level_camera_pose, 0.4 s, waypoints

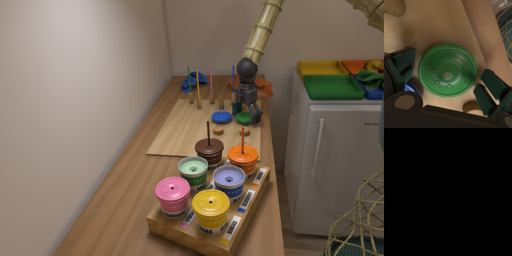R 195 616 1138, 0 100 0, 53 0 -85, 111. Camera 1438, -4 49 87, 100 8 0
R549654534500600500553500415111

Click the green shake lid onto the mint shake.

R549654535500600500553500415086
